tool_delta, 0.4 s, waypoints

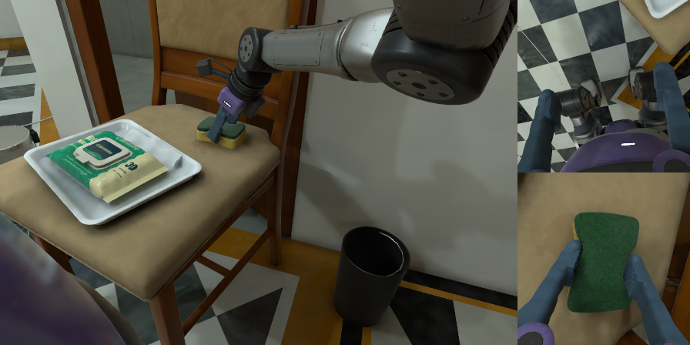R -69 341 642, -39 86 33, 51 -9 85, 46. L -340 127 280, 0 100 0, 89 0 45, 100. Camera 810, 1 58 81, 100 -2 0

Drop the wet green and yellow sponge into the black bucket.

R521499514499500500498 L500500500
